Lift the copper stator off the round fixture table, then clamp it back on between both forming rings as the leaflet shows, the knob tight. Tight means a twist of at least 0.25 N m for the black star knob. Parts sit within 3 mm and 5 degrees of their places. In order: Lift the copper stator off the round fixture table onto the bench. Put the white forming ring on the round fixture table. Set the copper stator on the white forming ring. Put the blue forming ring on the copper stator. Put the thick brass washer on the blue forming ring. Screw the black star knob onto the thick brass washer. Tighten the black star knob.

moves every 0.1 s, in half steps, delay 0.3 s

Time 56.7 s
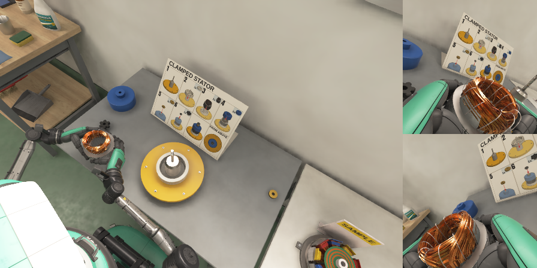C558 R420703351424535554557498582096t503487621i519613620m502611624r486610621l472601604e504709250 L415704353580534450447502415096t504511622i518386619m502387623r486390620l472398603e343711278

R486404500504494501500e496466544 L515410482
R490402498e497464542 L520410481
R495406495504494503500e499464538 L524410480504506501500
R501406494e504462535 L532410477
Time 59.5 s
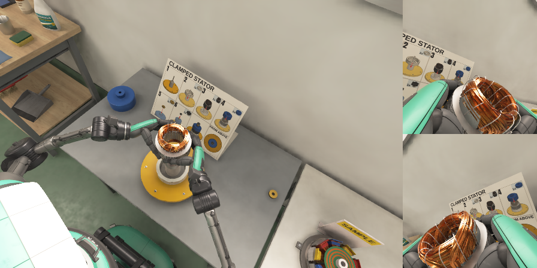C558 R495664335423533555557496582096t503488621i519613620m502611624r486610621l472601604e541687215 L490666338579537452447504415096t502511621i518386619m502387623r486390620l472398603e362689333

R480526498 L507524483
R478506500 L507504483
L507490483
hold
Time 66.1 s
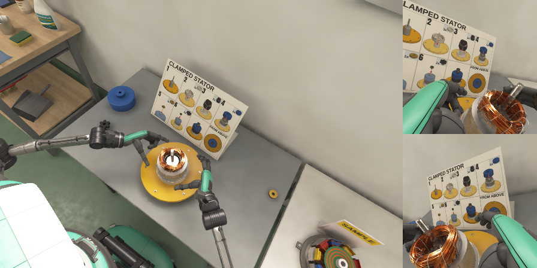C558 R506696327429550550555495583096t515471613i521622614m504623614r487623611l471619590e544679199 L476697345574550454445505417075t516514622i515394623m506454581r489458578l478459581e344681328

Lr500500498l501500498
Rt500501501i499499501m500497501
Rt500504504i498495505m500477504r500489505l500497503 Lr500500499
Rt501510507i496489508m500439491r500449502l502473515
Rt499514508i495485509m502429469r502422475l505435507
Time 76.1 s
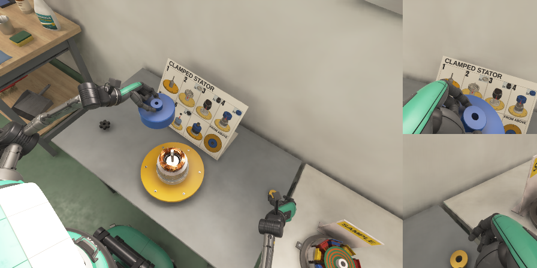C558 R602718310501574567600500499032t515514624i515579625m506544574r490540566l479539559e543680199 L476658373575564486481500402023t514479624i515428625m506455562r490458556l478458551e363673341

L536496401500516500500e533498506
L527508413500514500500
L522524435500512498500
L511546463
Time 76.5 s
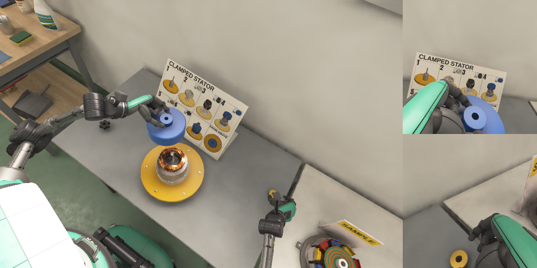C558 R602718310501574567600500499032t515514624i515579625m506544574r490540566l479539559e543680199 L486653352573564476468500405023t515479624i515428625m506455562r490457556l478458551e373673344

L502558488
L498550500
L498534500
L498516500
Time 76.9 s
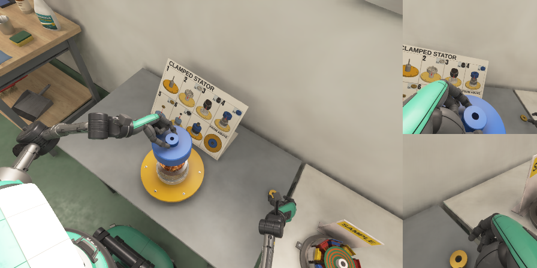C558 R602718310501574567600500499032t515514624i515579625m506544574r490540566l479539559e543680199 L490659337571564470461501408023t515479624i515428625m506455562r490457556l478458551e376676343

hold
hold
hold
hold
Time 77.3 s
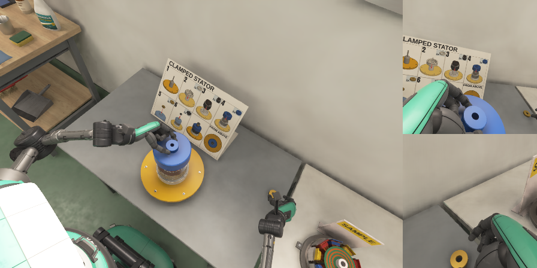C558 R602718310501574567600500499032t515514624i515579625m506544574r490540566l479539559e543680199 L490667337571564470461500408023t515479624i515428625m506455562r490457556l478458551e373680341

hold
L498496498
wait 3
L498504500
L498512502498500500500
L498516502
L498516500
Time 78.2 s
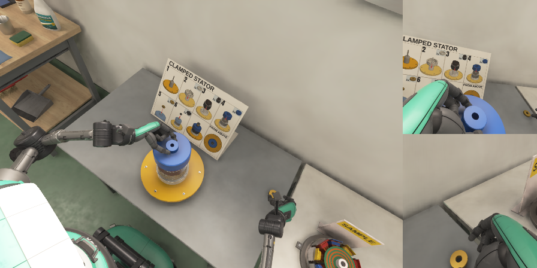C558 R602718310501574567600500499032t515514624i515579625m506544574r490540566l479539559e543680199 L490667337571564470461500408023t515479624i515428625m506455562r490457556l478458551e373680341

L498520498
L498522500
L498532500
L498540500e481510491
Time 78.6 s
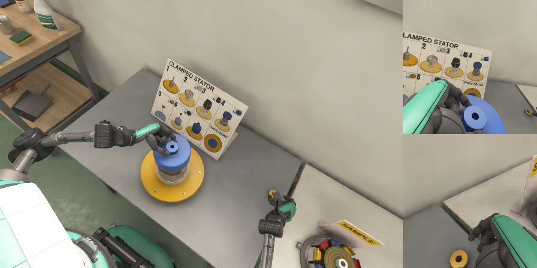C558 R602718310501574567600500499032t515514624i515579625m506544574r490540566l479539559e543680199 L490671337571563469461500408023t515479624i515428625m506455562r490457556l478458551e371682340

L498534500e485508493
L498524500e491506494
L498518500
L498512500
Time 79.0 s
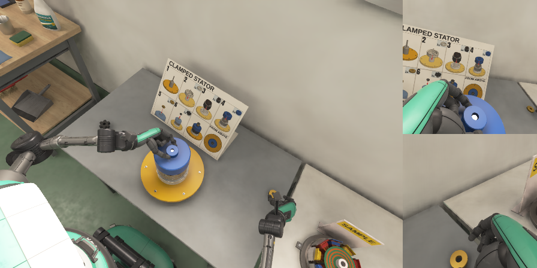C558 R602718310501574567600500499032t515514624i515579625m506544574r490540566l479539559e543680199 L490678337571563469461499408023t515479624i515428625m506455562r490457556l478458551e368684338

hold
hold
hold
L498500498t501490498i501510498
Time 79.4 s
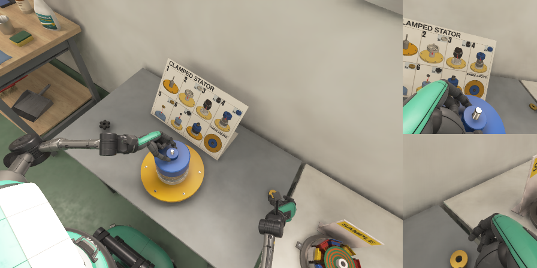C558 R602718310501574567600500499032t515514624i515579625m506544574r490540566l479539559e543680199 L490683337571563469461500408023t515479624i515428625m506455562r490457556l478458551e367686337

L498498500t499500500i499500500
L498498500t500501500i500499500
Lt500502500i500499500
Lt501502500i501498500
Lt501503500
Lt500507500i500493500m500501504r500502503l501502502
Lt500506500m500501506r500503504l500501503
Lt500504500m500499507r500502506l501502505
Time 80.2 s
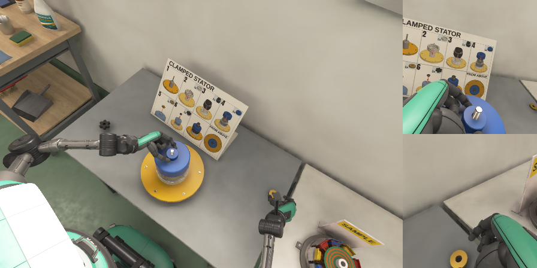C558 R602718310501574567600500499032t515514624i515579625m506544574r490540566l479539559e543680199 L490683337571563469461500408026t515482624i515425626m506455562r490457556l478458551e366686337

Lm500500506r500500504l500501504
R500500500 L498498500m500500506r500500503
R501510506 L491492503m500501504r500500502l500500502
R502520514 L480482509r500500502
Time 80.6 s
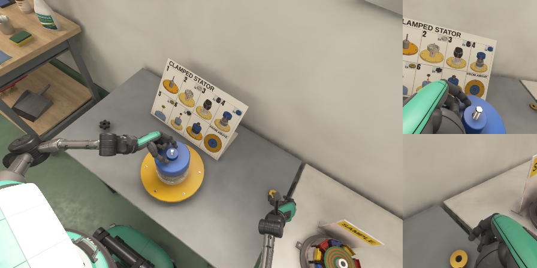C558 R602718310501574567600500499032t515514624i515579625m506544574r490540566l479539559e543680199 L490683337571563469461500408035t515488624i515419626m506456568r490460560l478460554e366686337

R500532520500498500500 L460472519500498500500m500500501r500500502l501500502
R500536520 L441466532500494500500t500502500i500498500r500500502
R499532518 L429468548500484502500
R500524514t500504500i500497500 L422470563500474502500r500500501l500501501e431452486
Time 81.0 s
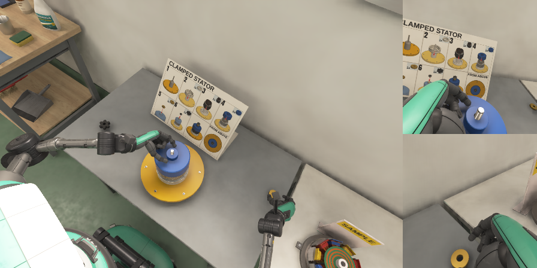C558 R602720312501574567600500499032t515514624i515579625m506544574r490540566l479539559e543682201 L488682338571563469461500408036t515488624i515418626m506456574r490460564l478460558e365684337

R501514506t500506500i500495500 L420472571499468504500e436450485
R500506500 L422476572499466504500e442452482
Rt499504500i500495500 L422484572499466504500
Rt499504500i500495500 L420490571499466504500
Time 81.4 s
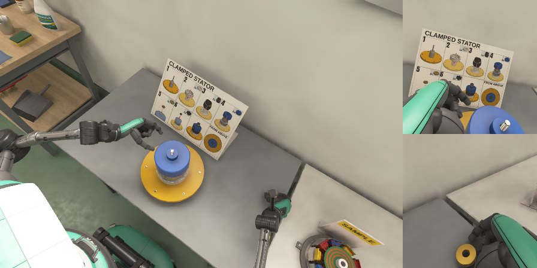C558 R602727316500574567600500500031t515515624i515579625m506544574r490540566l479539559e542686206 L474675349574564478472499404038t515490624i515417626m506456574r490460566l479461559e351676335

L417506565501464504500
Rt499504500i500495500 L415522558501464504500
Rt499504500i500495500 L416538550499466504500
Ri500495500 L417550542500470502500
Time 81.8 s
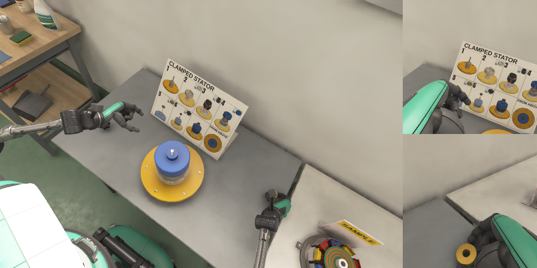C558 R602727316500574567600500500024t516520624i515574625m506544574r490540566l479539559e541686206 L457671365575566497497498400038t515490624i515417626m506456574r490460566l478461560e339666330

Rt499500500i500499500 L421562533502472502500
Rt499505499i500494499m500500499r500500499 L422570527501472504500
Rt500511498i501489497m500500497r500500497l500500497 L425576523499474504500
Rt500515497i501485496l501500497 L425578521500474502500
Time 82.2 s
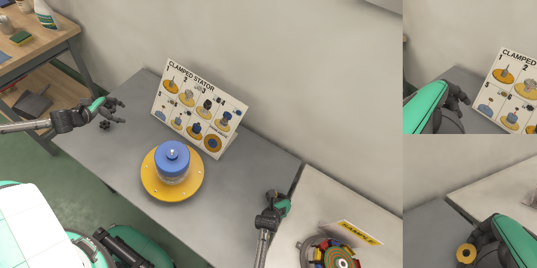C558 R602727316500574567600500500020t516522625i516571626m506543574r490540566l479539559e541686206 L438679377573567515522498402038t515490624i515417626m506456574r490460566l478461560e327650320

Rm500500497r500500497 L427578520500474502500
Rt499515497m500500497r500500497l501501498 L427578520499474504500
Rm500500497l501501498 L432574518499478504500
Rm500500497r500500497l500500498 L440566516500480502500
